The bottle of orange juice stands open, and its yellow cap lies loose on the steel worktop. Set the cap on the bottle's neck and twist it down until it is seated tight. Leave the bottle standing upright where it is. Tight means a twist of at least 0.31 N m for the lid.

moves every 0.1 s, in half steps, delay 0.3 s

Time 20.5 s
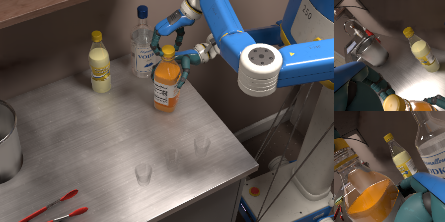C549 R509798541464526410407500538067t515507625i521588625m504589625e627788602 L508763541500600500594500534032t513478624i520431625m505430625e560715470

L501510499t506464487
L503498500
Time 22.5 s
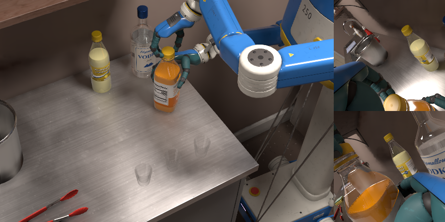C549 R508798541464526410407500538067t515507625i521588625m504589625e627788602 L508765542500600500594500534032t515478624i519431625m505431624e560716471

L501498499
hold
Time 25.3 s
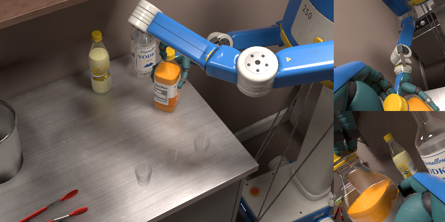C549 R508798541464526410407500538067t515507625i521588625m504589625e627788602 L509766541500600501448501414031t514478624i522431625m504431625e560722476

hold
hold
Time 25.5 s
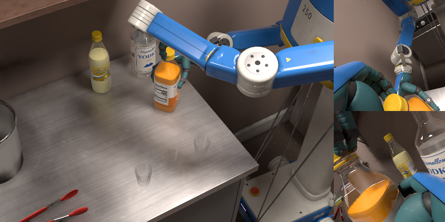C549 R509798541464526411407500538067t515507625i521588625m504589625e627788602 L509766541500600501448501414031t513478624i522431625m504431625e560722476

hold
L504500499t503469490i498520494m500512496
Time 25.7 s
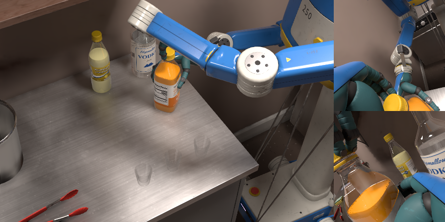C549 R508798541464526411407500538067t515507625i521588625m504589625e627788602 L509766541500600502448501414031t513478624i522431625m504431625e560722476

L504504499497498500500t501486497i499509498m500505498
Lt500501500i500499500m500499500
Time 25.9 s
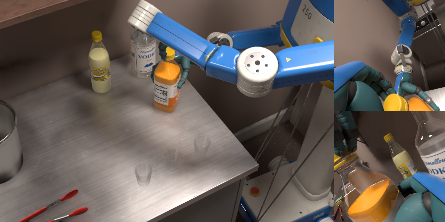C549 R508798541464526410407500538067t515507625i521588625m504589625e627788602 L509766541500600502448501414031t513478624i522431625m504431625e560722476

L503504497497496500500t500503500i501497500m501497500
L503502497500494500500t500504500i501496500m501496500
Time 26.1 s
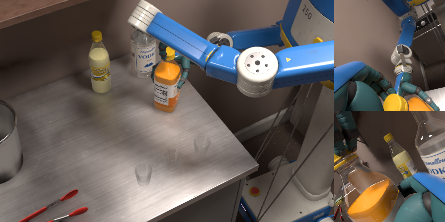C549 R509798541464526410407500538067t515507625i521588625m504589625e627788602 L509766541500600501448501414032t513478624i521431625m504431625e560722475

L503500497500486500500t501509500i500490500m500490500
L501496499500450500500t502507500i499492500m500490500
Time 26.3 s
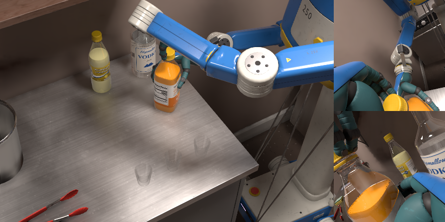C549 R509798541464526411407500538067t515507625i521588625m504589625e627788602 L509766541500600501449500414035t513480624i521430625m504429625e560722475

L503496500500412500500t502503500i499495500m499495500
L504496502500392500500m499500500e532504397
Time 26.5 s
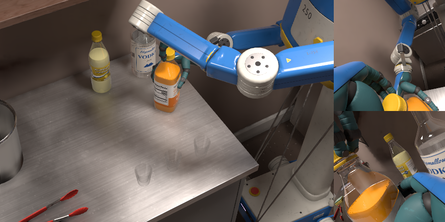C549 R508798541464526410407500538067t515507625i521588625m504589625e627788602 L509766540500600500452500412040t513482624i522427625m505426625e560723474

L504496502501392501500m500502500
L503496503501396501500t500499500
